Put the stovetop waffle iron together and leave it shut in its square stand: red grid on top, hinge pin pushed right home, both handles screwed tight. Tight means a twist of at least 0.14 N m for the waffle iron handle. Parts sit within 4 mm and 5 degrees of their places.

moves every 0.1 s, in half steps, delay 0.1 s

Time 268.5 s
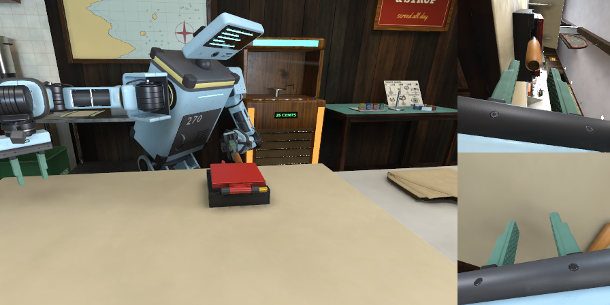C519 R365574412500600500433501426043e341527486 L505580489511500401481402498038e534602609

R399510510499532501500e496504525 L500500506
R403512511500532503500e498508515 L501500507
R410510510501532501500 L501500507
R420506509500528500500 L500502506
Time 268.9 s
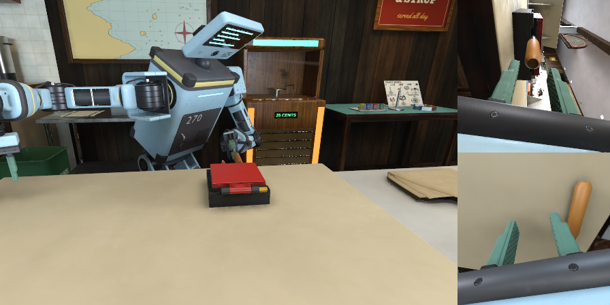C519 R340577414501600500415501448043e340528491 L505580491511500401481402498038e533601611

R432504507499522501500 L500500503
R444504507500518503500 L500502503
R464502505501512501500 L500500503
R480502502500508500500
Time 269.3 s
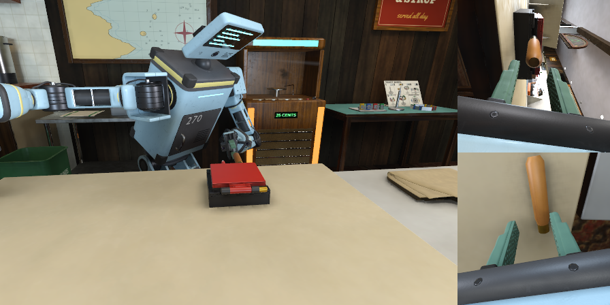C519 R325578416500600500407500464043e340527491 L505580492511500401481402498038e533602612

hold
hold
hold
R501506499
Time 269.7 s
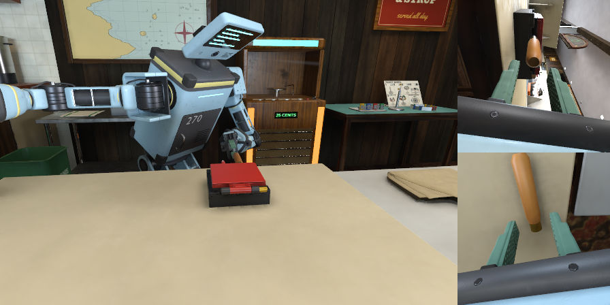C519 R322578416501600500405501468043e340527491 L505580492511500401481402498038e533601612

R503516497
R506528495499502501500
R506538492499504501497
R503544495
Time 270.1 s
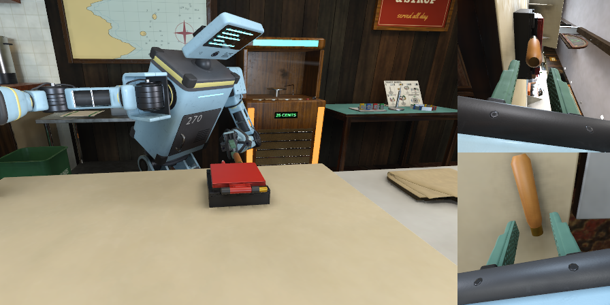C519 R323582416500600500405500468043e340529491 L505580492511500401481402498038e533602612

R503544497
R501532499
R501518499
R500508500
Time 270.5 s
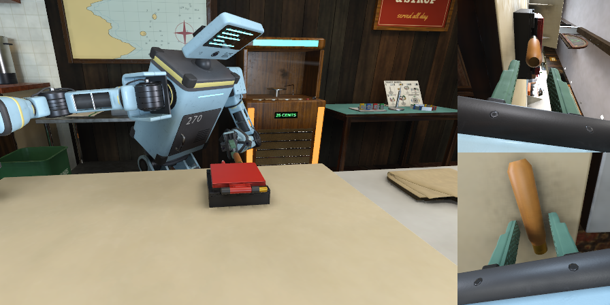C519 R323590415500600500405500469040e340532490 L505580492511500401481402498038e533602612

hold
hold
R500500500501500501461
hold
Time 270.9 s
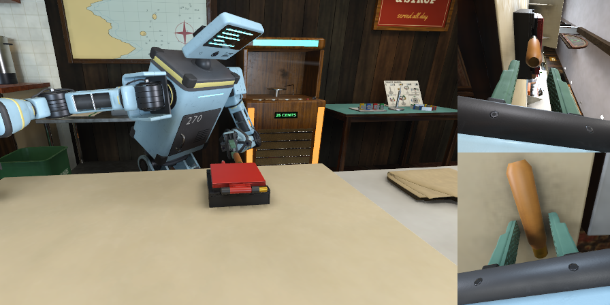C519 R323591415500600500405500469039e340533490 L505580492511500401481402498038e533602612

hold
hold
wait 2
R501492501 L499500501
R501484501
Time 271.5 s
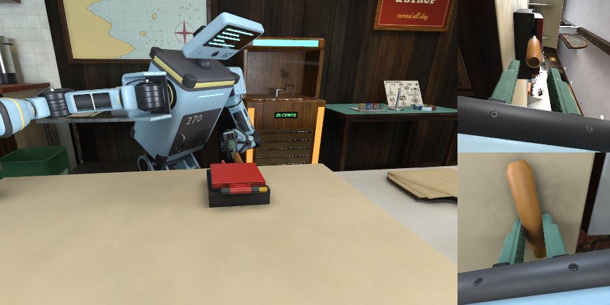C519 R324591415499600500405499469024e340532490 L505580492511500401481402498038e533602612

R507474499499498499500e500500503 L499500501
R519466497499494499500e499494499 L497500500
R541462495500488500500e499486501 L494498500
R563462495501480499500 L496498501
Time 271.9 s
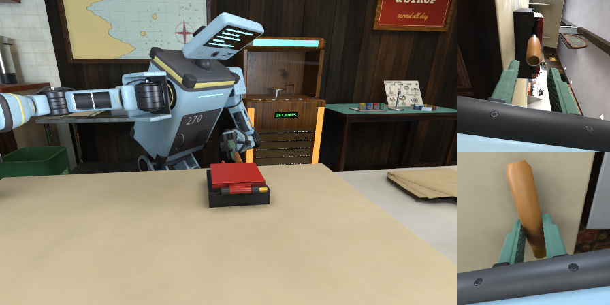C519 R327585415500600500406500466024e340531491 L504580492511500401481402498038e533602612

R580462493501474499500 L496500501
R590462490501470499500 L494498500
R596470487500466497500 L493498498
R597480486499466499500e504500475
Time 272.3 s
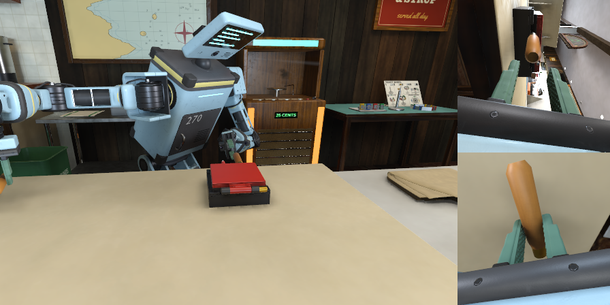C519 R345577413500600500415500447024e340527490 L503580492511500401482402498038e532602612

R600490489500466500500e505504472 L496500501
R601492493501466499500e506500465 L496498501
R601490493501466499500e508498461 L494498500
R597488492500466500500e511498455 L494500500
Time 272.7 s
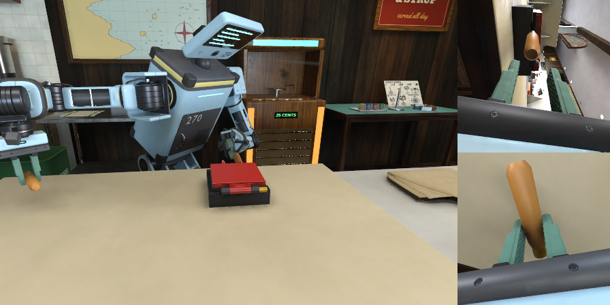C519 R367574411500600501432500427024e341527484 L502580492511500401481402498038e531602612

R597486489499466499500e514496450 L494498500
R600488489500466497500e517496444 L493498501
R602490495501466499500e520496442 L493498501
R604492496500464500500e526498436 L494500500
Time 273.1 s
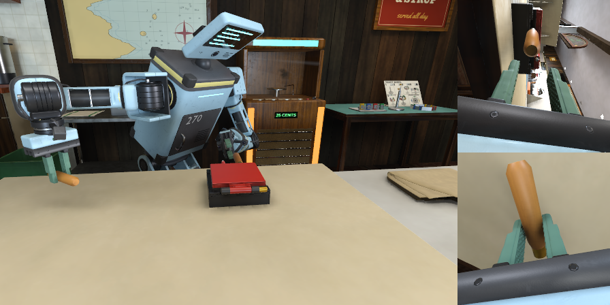C519 R386572409500600500451500413024e344526473 L501579492511500401481402498038e530603611

R602492495500464500500e532500431 L494500500
R600492492500466500500e537500430 L494498502
R588494502499466499500 L494498502
R578496516499464499500 L494498502
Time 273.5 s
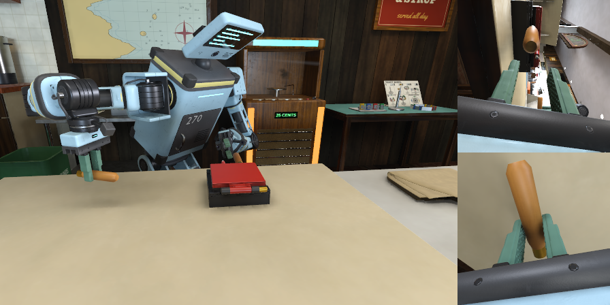C519 R409570408500600501476500403024e352526458 L500579492511500401482402498038e530603611

R576494526500464500500 L494498502
R578494527501464499500 L494500500
R579496526501462499500 L494500500
R579496529500462500500 L494498500
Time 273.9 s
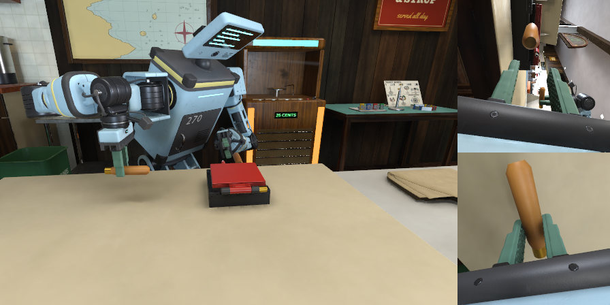C519 R429569413500600500507500400024e359525448 L498579492511500401481402498038e529604610

R578496530500464500500 L494498500
R575496530500464500500 L494498500
R575496527500464500500 L493498501
R575498524501464499500 L493498501
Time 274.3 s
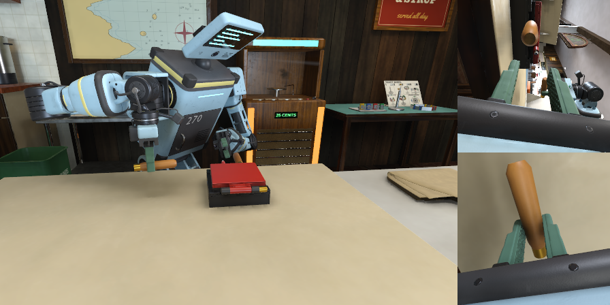C519 R446568420499600500535500406024e370525437 L497578492511500401481402498038e528604610

R576498526501464499500 L493498501
R576496529500464500500
R576498534499462499500 L494498500
R571500541500462497500e568496469 L493500501499500501500
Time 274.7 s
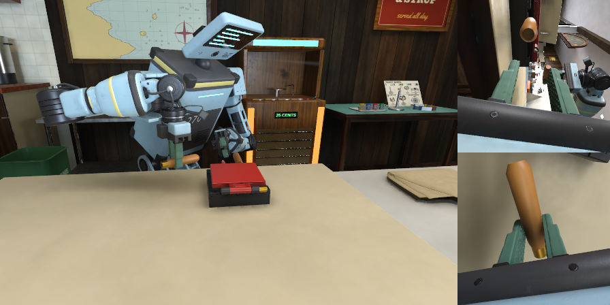C519 R463567426499600500560501420024e385526427 L496578492511500401482402498038e527605609

R558500550500464500500e564494475 L493500501
R547500560500464500500e559494479 L494500500
R543502563501464499500 L494498500
R541502565501464499500 L493496501
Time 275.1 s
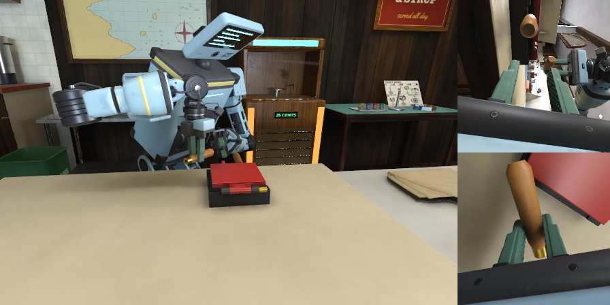C519 R475568438499600500580501440024e400525421 L494578492511500401482402499038e525605609

R540504566500464500500
R540504563500464500500 L496500501
R539504562500464500500 L496498501
R536504562500464500500 L494498500e503494497
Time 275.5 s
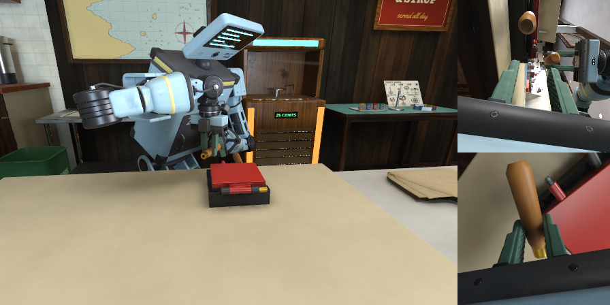C519 R484568452499600500594500465024e415525418 L493577493511499401482402499038e524606609

R535504560501462499500 L493500501501502501500e503494497
R535508557501464499500 L493500501
R524520551500466500500 L494500500500500500500
R512530543500470500500 L496498501
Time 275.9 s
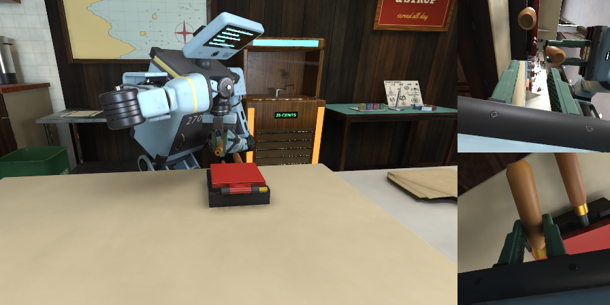C519 R492570466500600500600500492024e430525418 L491577493510500401483402498038e524606608

R505536530500478500500 L496500501
R502538517500484500500
R500530506500490500500
R500518500500494500500 L497500500
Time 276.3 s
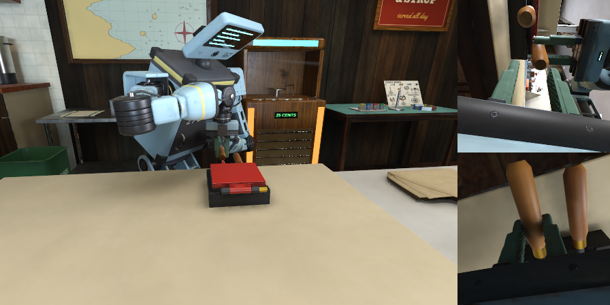C519 R493578471499600500600501509024e437529419 L491577493510500401482402498038e523606608

hold
L500500500
R500500500
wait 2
R497498497
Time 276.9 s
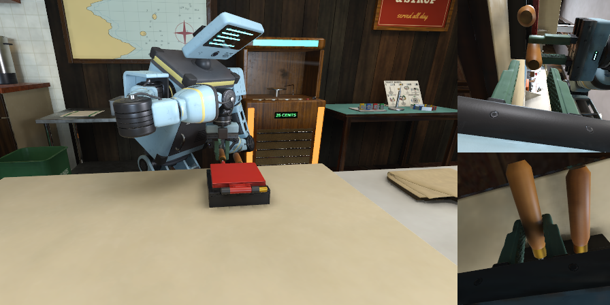C519 R493580471499600499599501510024e437530419 L491577493510500401483402498038e523606608

R498498494
R499498496
R500500497
R502500496
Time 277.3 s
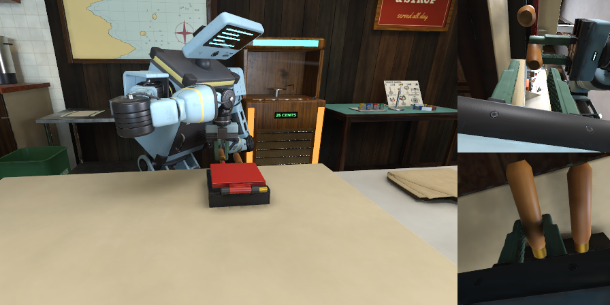C519 R493579471499600500599501510024e436530419 L491577493510500401482402498038e523606608

R502500496
R500498497
R500498497
R500498497
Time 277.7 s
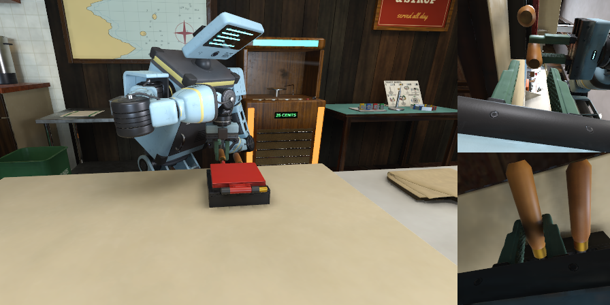C519 R493579470499600499599501510024e436530419 L491577493510500401482402498038e523606608

R502498496
R500498494
hold
hold
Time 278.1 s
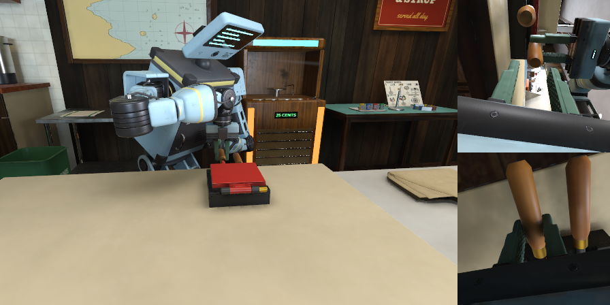C519 R493579469499600500599501510024e435530419 L491577493510500401482402498038e523606608

R500498497
hold
R502500496
R502500496
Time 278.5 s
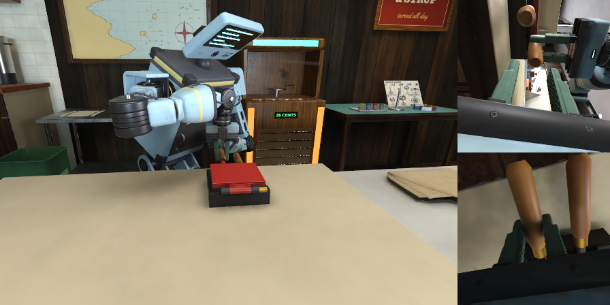C519 R493579468499600500599501510024e435530419 L491577493510500401482402498038e523606608

R500498497
R499498496
hold
R501500501
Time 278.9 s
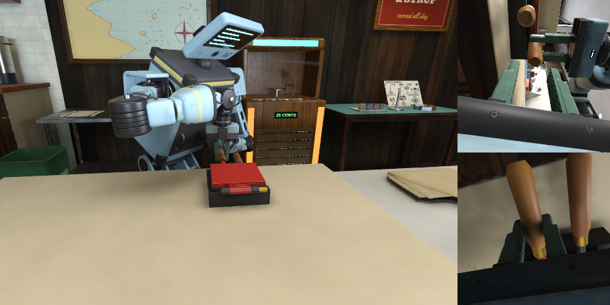C519 R493579468499600500599501510024e434530418 L491577493510500401482402499038e523606608

R500500503
hold
hold
hold
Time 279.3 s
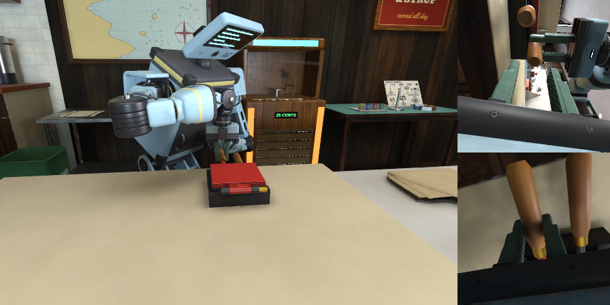C519 R493579468499600499599501510024e434530418 L491577493510500401482402498038e523606608

hold
hold
hold
hold
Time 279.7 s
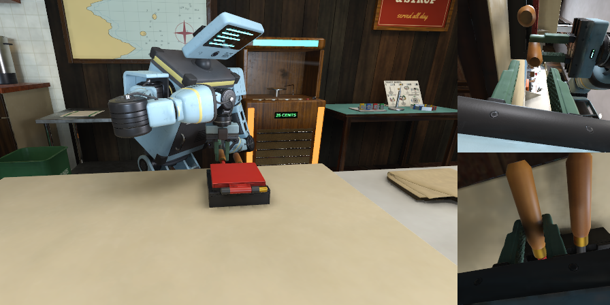C519 R493579468499600499599501510024e434530418 L491577493510500401482402498038e523606608

L501500492
L501500477500500500497
R500498500 L507498456
L511498443
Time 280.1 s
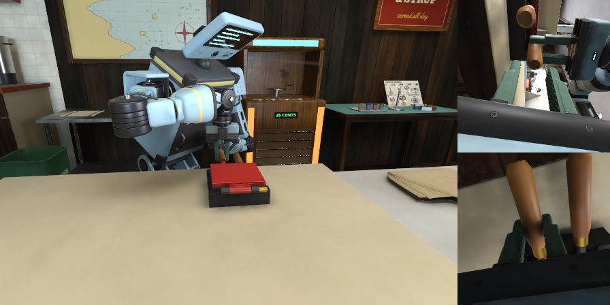C519 R493579468499600499599501510024e434530418 L491577489510500401483402499035e523606606

L508498437
L505500437
L502500451
L500500470
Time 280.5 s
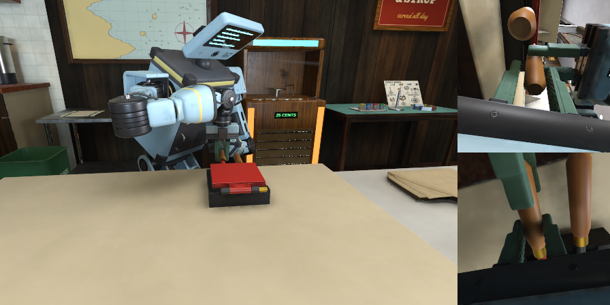C519 R493579468499600500599501510024e435530418 L493577475510499401482402499035e523605593

L499500487
hold
hold
L501498501501500501495
L500498500501500501465
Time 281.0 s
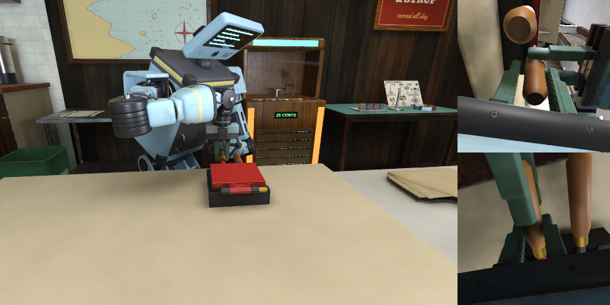C519 R493579468499600500599501510024e434530418 L493577473510500401483402498035e523605590

hold
hold
hold
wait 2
R500498500500502500514
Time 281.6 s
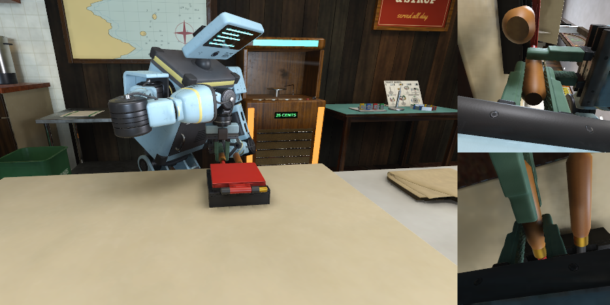C519 R493579468499600500599501510024e434530418 L493577473510500401483401498024e523605589

hold
R500500500
hold
hold
hold
